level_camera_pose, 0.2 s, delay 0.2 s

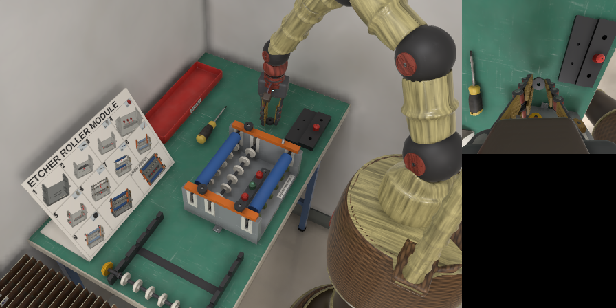R 139 1174 1155, 0 100 0, 96 0 -28, 27. Base. Camera 1232, 0 76 65, 100 0 0
R535794539500600500596500472027 B500500500

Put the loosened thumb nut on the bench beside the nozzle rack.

R535803539500600500588500452018
